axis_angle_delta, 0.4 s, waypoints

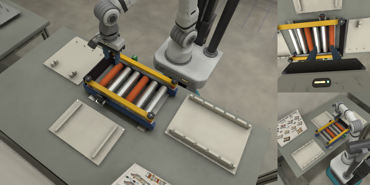R 473 -151 1066, 1 0 -100, 2 -100 0, 46. Base. Camera 910 269 1722, -46 -29 -84, -56 83 2

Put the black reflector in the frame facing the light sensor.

position: -0.9 0.0 3.4; rotation: 0.08 1.00 0.00 0.5
base: 0.0 0.0 0.0
